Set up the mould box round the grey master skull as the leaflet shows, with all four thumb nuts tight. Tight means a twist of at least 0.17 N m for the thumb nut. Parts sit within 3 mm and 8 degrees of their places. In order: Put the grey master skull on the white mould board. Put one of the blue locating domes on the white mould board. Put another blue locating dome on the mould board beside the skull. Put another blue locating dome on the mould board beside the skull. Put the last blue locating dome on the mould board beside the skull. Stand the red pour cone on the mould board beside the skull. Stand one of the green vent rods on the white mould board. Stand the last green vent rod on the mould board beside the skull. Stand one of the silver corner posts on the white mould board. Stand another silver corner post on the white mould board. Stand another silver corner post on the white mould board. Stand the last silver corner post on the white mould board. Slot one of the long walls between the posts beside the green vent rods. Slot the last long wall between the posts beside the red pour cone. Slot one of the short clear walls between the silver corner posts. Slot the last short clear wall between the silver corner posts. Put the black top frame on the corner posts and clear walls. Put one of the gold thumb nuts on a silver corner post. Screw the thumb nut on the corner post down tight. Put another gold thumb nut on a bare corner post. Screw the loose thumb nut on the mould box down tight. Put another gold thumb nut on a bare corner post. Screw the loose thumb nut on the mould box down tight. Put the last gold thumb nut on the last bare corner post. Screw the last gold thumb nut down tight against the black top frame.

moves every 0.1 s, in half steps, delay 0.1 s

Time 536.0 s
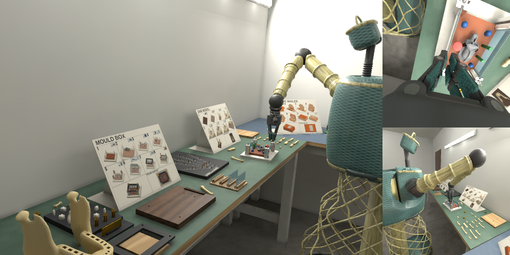C513 R633622756499600500410499544008e692496834

R443488406500502498500e406480429
R443496404e406488427
R447498406e410496427
R447500406498502500500e416500427
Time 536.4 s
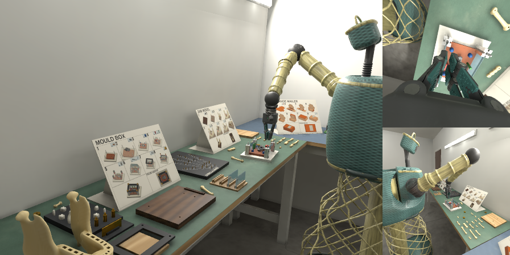C513 R622618737500600500411500545008e674491820

R443502406e422502424
R443502406500502502500e428506424
R445500406500504502500e432508424
R447500406e436510424
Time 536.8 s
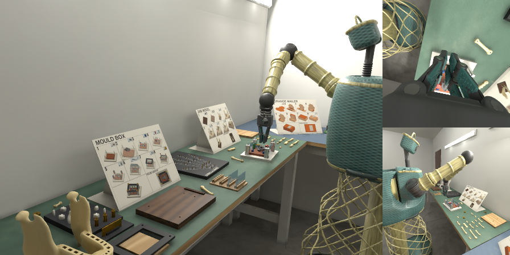C513 R608618715500600501411500546008e652492798

R445500406498502500500e440512422
R443500406498502500500e444516422
R443500406498502502500e446518422
R445500408498502502500e450520424
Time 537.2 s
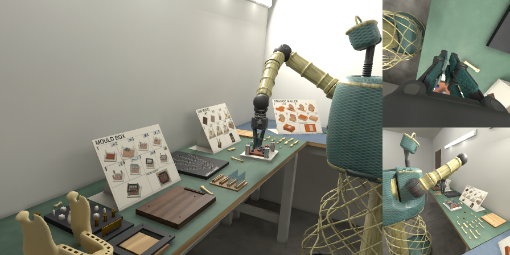C513 R597618697501600500412501548008e642494785

R445502406498502502500e454522422
R445502406500504502500e457524418
R445500408e462524420
R447500408e464528420
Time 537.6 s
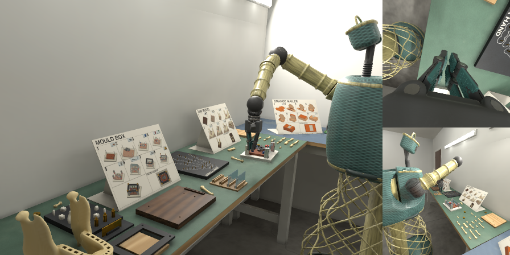C513 R585618677501600500413500550008e632499768

R445500408498502500500e466530420
R447500412e470530422
R451502418500502502500e476530426
R456502422e480530430
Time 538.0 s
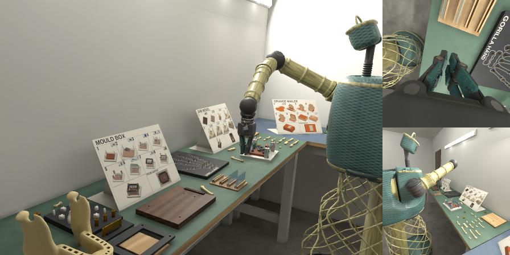C513 R572618655501600500414501551008e623507746

R458504428498502502500e482530434
R460506436e484530438
R466510444500502502500e488530444
R470512452
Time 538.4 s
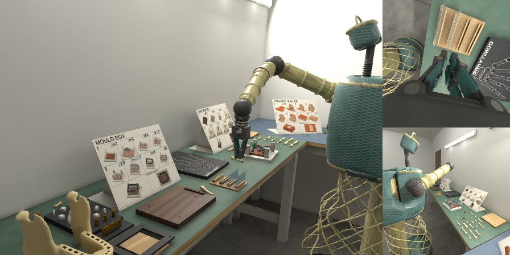C513 R564619641501600500415501552008e620513735

R474516458
R480520468
R486524478
R492524486
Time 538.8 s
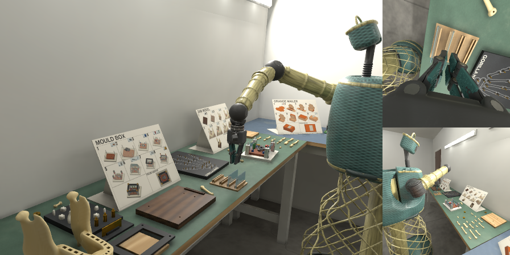C513 R558623631501600500415500552008e618520723

R496520494
R500514498
hold
R502502500
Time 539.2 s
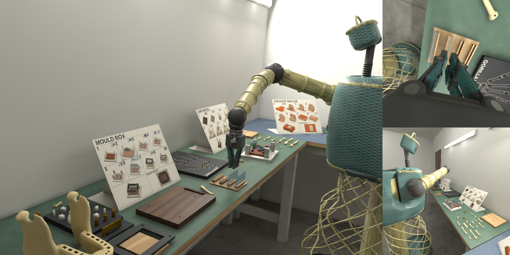C513 R557627630500600500415500552008e617522722

hold
R500500500
hold
hold
R500514500500500500508e494516502
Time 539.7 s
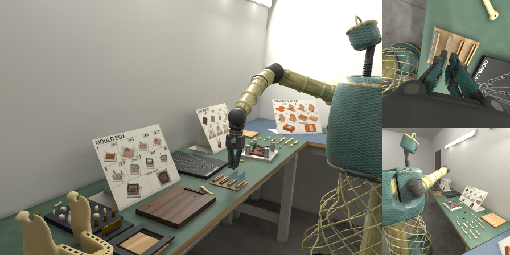C513 R557627630500600500415500552008e617522722

R500528500
R500534500
R500532500
R502526500e494522504
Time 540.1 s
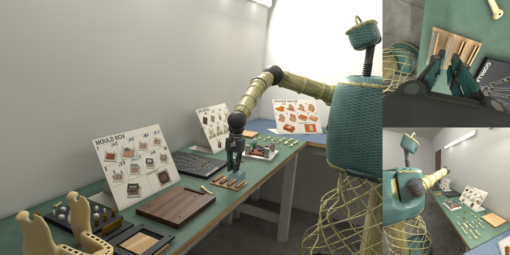C513 R557632630500600500415500552016e616525722

R500520500e492528510
R498518500e492528508
R500514500e494524510
hold
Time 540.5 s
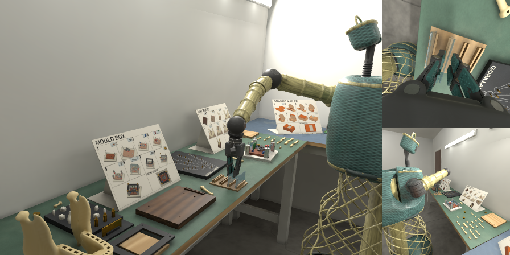C513 R557637630500600500415500552016e614532723

R502502500
hold
hold
R500500500500500500484
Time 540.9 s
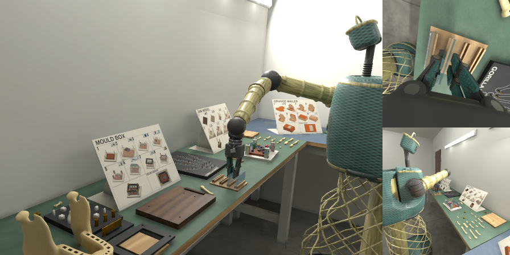C513 R557638630500600500415500552016e614532723

hold
hold
hold
R500492500
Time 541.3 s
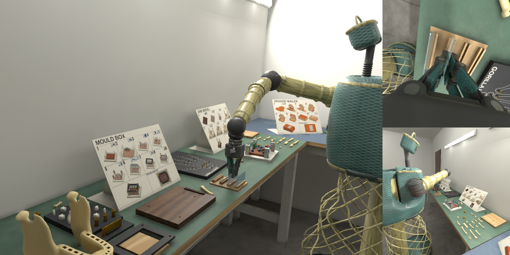C513 R557638630500600500415500552003e614532723

R500476500
R500458500
R500444500e506474510
R502430502
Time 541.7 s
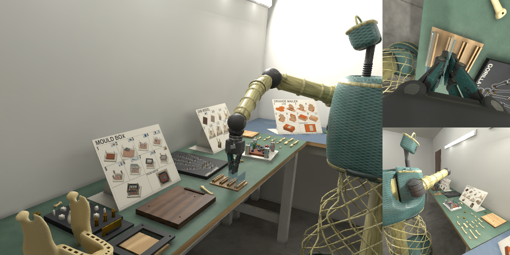C513 R557630629500600500415500552003e615528724

R504418508
R510416522500504500500e514448532
R522430546500510498500
R532450570500516498500
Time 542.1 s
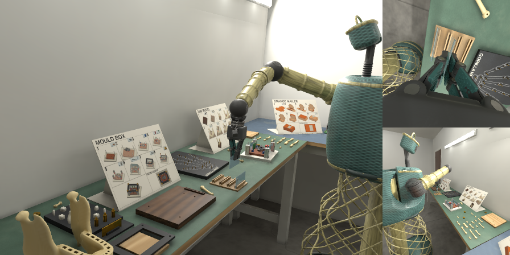C513 R559614633499600500416499554003e617519728

R541468588500522498500e525446584
R545482598500526498500e529452592
R547492602500526498500e531456590
R547498602500528498500e535458586
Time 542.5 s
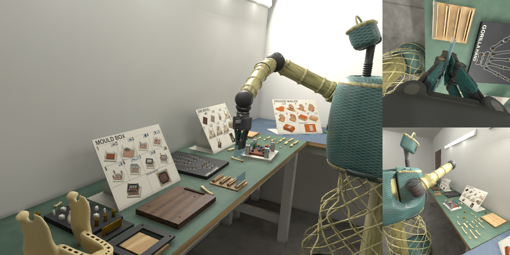C513 R568608652499600499426500568003e623507746

R547500602502530498500e537462582
R547502600502530498500e538464578
R547502600502532498500e542464576
R545500600500534498500e546464574
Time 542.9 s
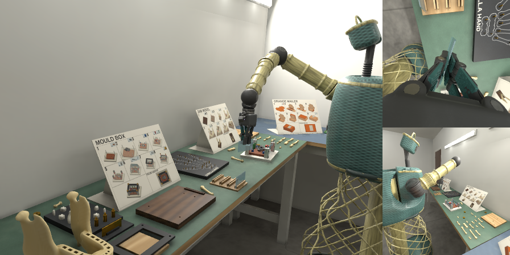C513 R579608676500600500446500584003e634496768

R547500602500534498500e550466574
R547500600502534500500e554468572
R547502602502534500500
R547502602500534498500
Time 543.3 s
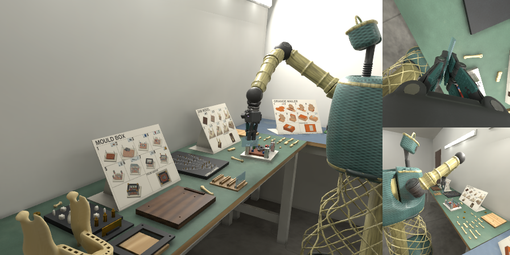C513 R588608695499600500466500594003e642490780

R547500600500534498500e560474568
R547500598502532498500e560480566
R545500598502532498500e564480562
R545500600502534498500e570480562
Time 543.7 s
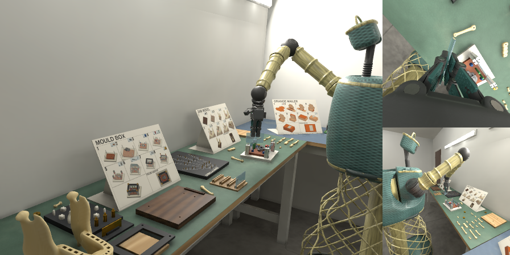C513 R600608720500600499494501600003e660483799

R547500602502532498500e572484562
R547500600502530500500e574486560
R545500600502530500500e578488558
R545500596502528498500e576492554
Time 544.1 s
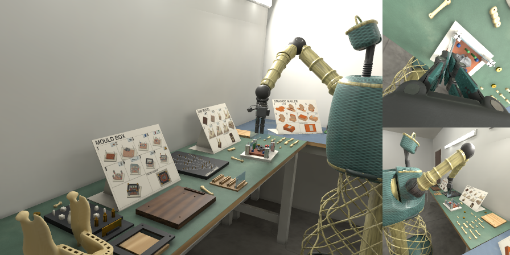C513 R609608739499600499515501599003e672481809

R543498590502526498500e574496550
R539500584502524500500e570500546
R534502576502520500500e564504540
R530504568502518498500e556506534
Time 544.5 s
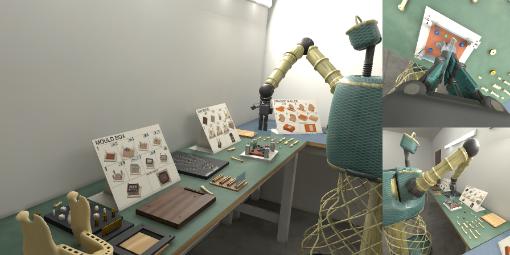C513 R619608760499600499535501594003e693481823

R526508562502514498500
R522516552502512500500
R518526540500508500500
R510530524500504500500
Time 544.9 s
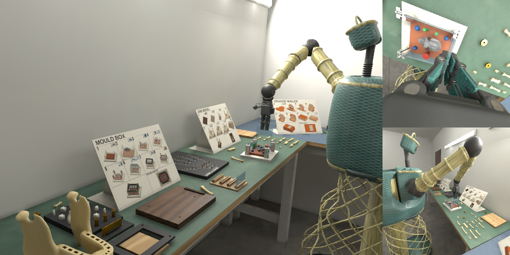C513 R624611770500600499543501590003e701482828

R504532512e488512506
R500528502e482512502
R500522498e484510500
R500514498e490504500
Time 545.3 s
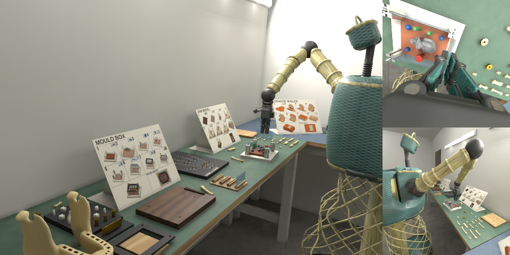C513 R625618773500600500544500590003e699485830

Re496502500
hold
hold
hold
hold
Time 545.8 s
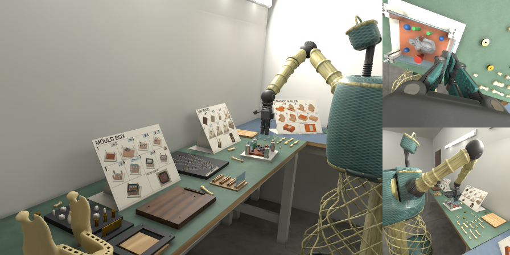C513 R625619773500600500544500590003e698485830

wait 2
R500500500
R500502502
R500504502
R500506500
R500506498
R500506498
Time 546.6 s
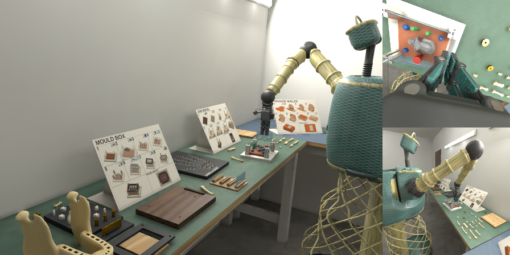C513 R625620773500600500544500590003e697486830

R500508498
R500508500
R500506500
hold
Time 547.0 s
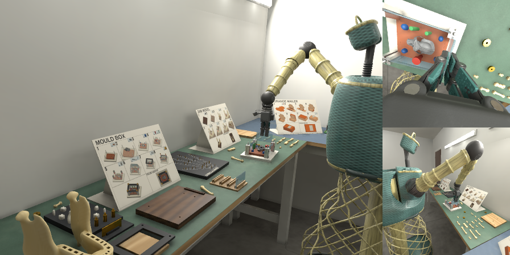C513 R625622773500600500544500590003e696486830

hold
hold
R500510498
R500522498e486510500
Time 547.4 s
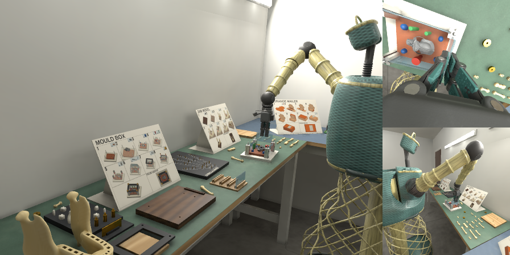C513 R625623773500600500544500590003e696487829

R500530500e482514502
R500534500e478516500
R500534498e476514498
R500530498e480512498
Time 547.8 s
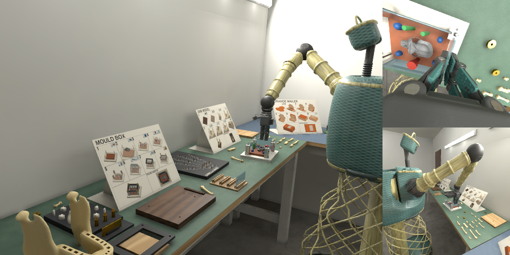C513 R625629773500600500544500590003e692489830

R500524498e484510500
R500518500e486510500
R500514500e490508500
R500512498e492506500
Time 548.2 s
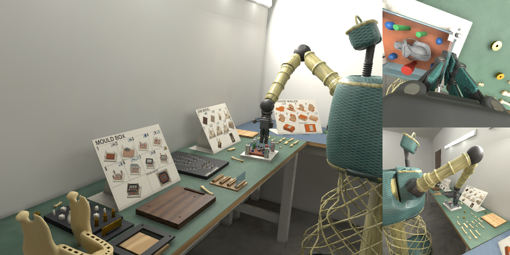C513 R625635773500600500544500590003e688492829

R500506498e496504500
hold
hold
R500500500500500500514
R500500500500500500506
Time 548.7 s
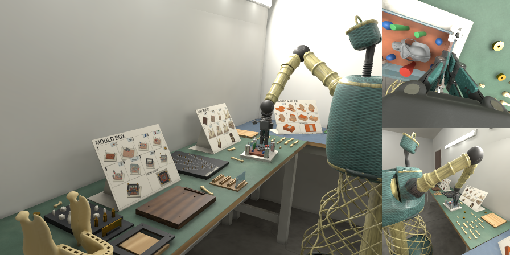C513 R625635773500600500544500590003e687492829

hold
hold
hold
hold
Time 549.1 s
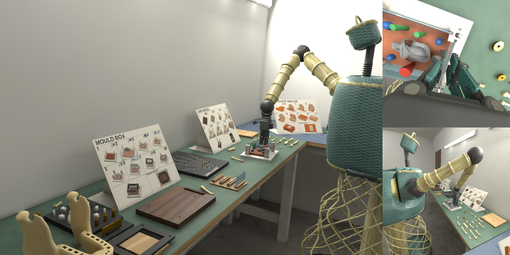C513 R625635773500600500544500590012e687492829

R500490498
R500470498
R500448496e534478502
R498428492e542472502
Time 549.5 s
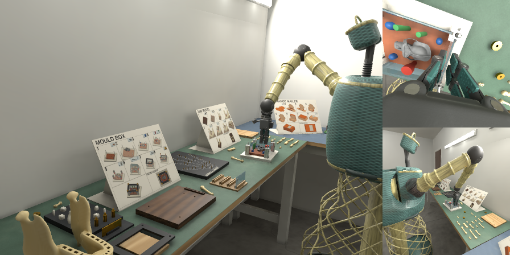C513 R625633773500600500544500590012e689490829

R490430474500494500500e522472490
R478452444500488500500e480476470
R467476416500482498500e444484454
R459490402500478498500e424492446
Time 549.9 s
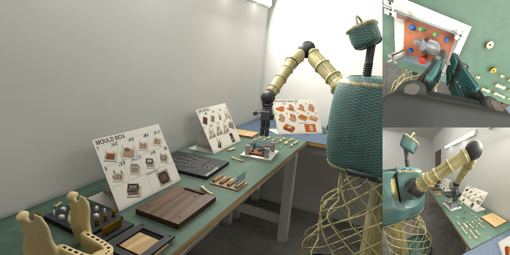C513 R623619767499600500540500592012e692485826

R459498398500474500500e418498445
R461500400500472500500e420502444
R463500400498472500500e424506444
R461500398498472500500e428508442
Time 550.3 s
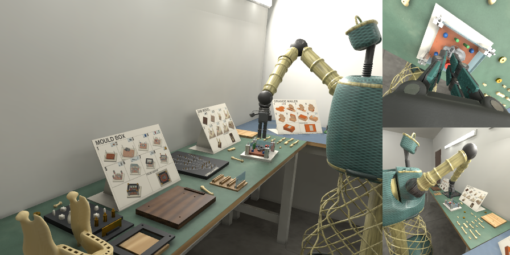C513 R614618746501600501522499598012e675483814

R461500398498470502500e428512440
R459502398498470502500e432516442
R459500398498468500500e434520440
R461502398498468500500e436522438
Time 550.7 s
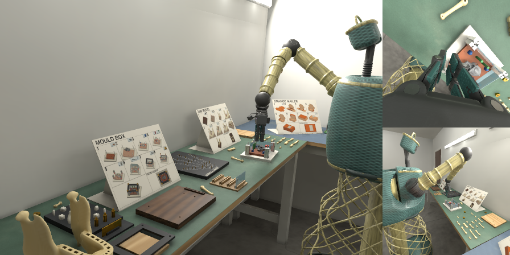C513 R605618724500600501500499600012e659485800

R459500400498468502500e440522438
R461500400498468502500e442526436
R461500400498468500500e444530436
R461500400500466500500e446530434
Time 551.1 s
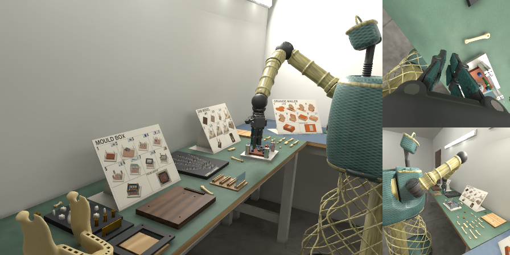C513 R595618699500600500473500596012e642492782

R461500400500466502500e450532432
R461500400498468502500e454532432
R461500400498470500500e456534430
R461500400498470500500e458536428
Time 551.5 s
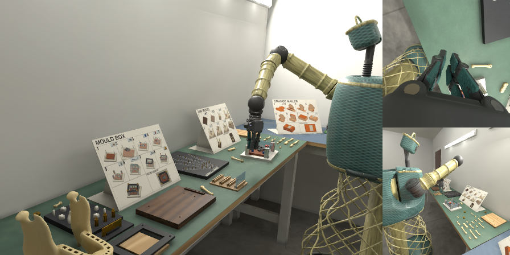C513 R588618680500600500452500588012e634497771

R461502400498470502500e462538426
R461500402500470502500e466538426
R463500406500472502500e470536428
R465502412498476502500e474534430
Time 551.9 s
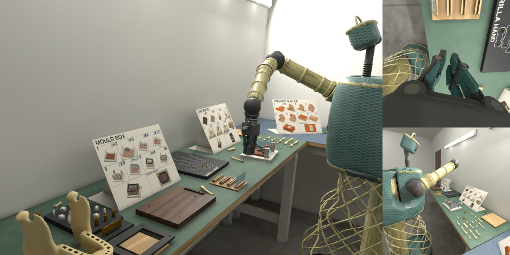C513 R579618658501600501433500574012e625506754

R467502418498478502500e478532432
R472504424498480502500e482532436
R474506432500484502500e486532440
R476510440500486500500
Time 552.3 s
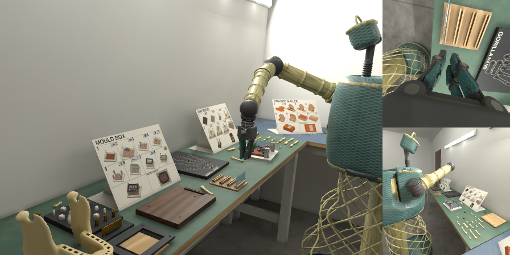C513 R572618640501600500421500562012e620514739

R480514448500488500500
R482516456498490502500
R486520466498492502500
R490522476
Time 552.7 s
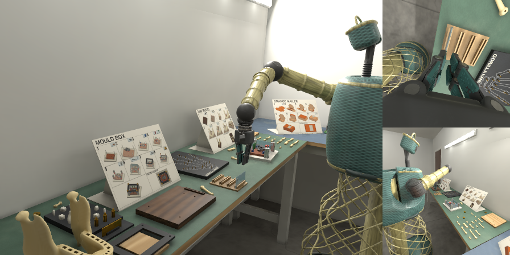C513 R567621628501600500416501554012e617520727

R494522486e494520486
R498520494e496514496
R500514498e498508498
Re500502500
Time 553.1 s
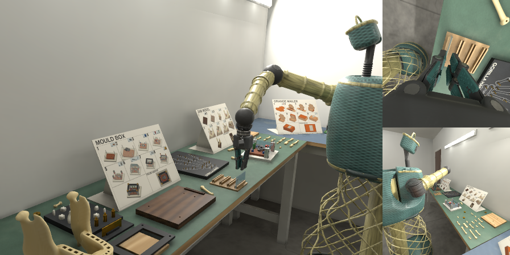C513 R565626624501600500415501553012e616524723

hold
hold
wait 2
R502514500500500500504
R504528500
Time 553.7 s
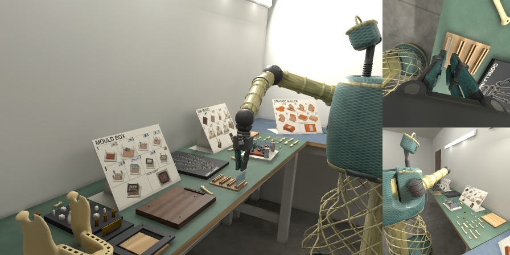C513 R565627624500600500415500553012e616525723

R504534500
R500532500e494522498
R500528500
R502524500
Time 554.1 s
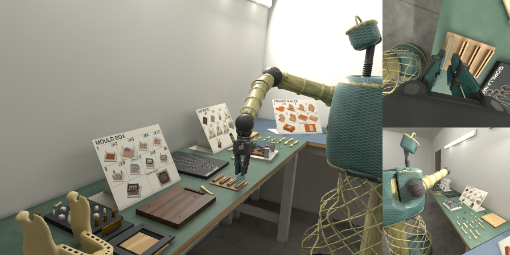C513 R566634624500600500415501553016e615529722

R502516500
R502512500
R500508500
hold
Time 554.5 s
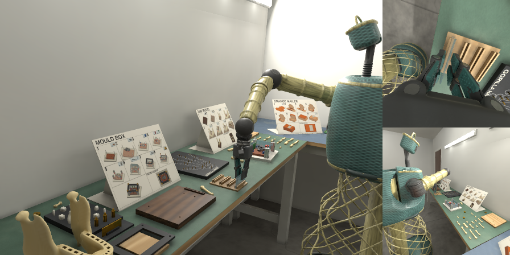C513 R566637624500600500415500553016e615530722

hold
hold
R500498500500500500484
hold
hold
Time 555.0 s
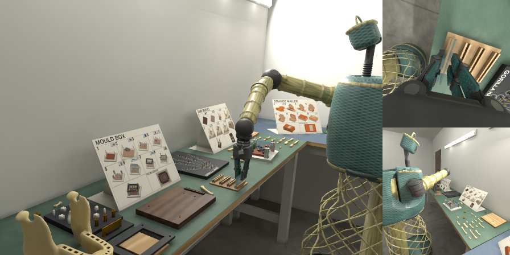C513 R566638624500600500415500553012e615531722

hold
R500492500
R500478500
R502462500e504482508
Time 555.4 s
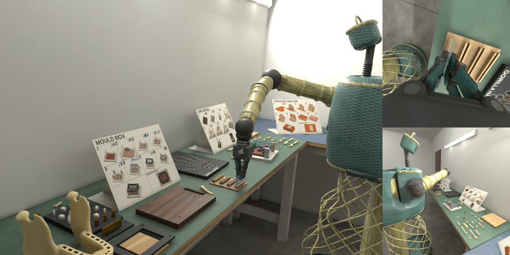C513 R565637624500600500415500553003e615529722

R502446502e506474510
R500430502e510462512
R502418506e512454514
R506418518500504500500e514450526
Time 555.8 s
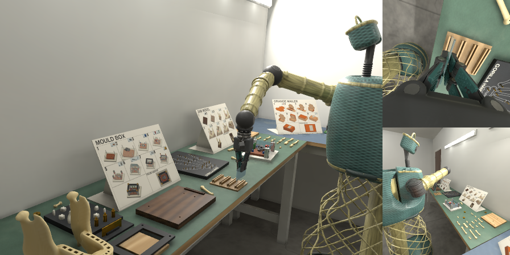C513 R566626624500600500415500553003e616524724

R514434538500510500500e514452542
R522452562500518498500e516452560
R529466584500526498500e522448578
R535478596502532498500e527450582
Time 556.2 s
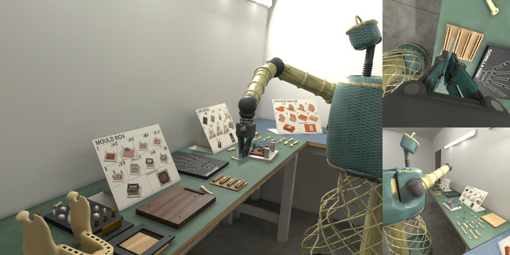C513 R569610635500600499421500561003e621510738

R537488598502536498500e529454582
R535496596502536498500e530458578
R533500596500536498500e532460574
R533500592500538498500e534462570
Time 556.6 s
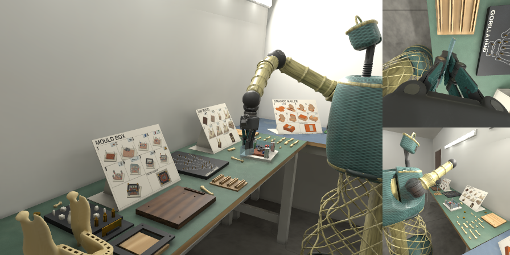C513 R576608653500600500437500578003e626502751

R533500590502538500500e534466564
R533500588502536500500
R531500586502536498500
R529500586500538498500e540470556
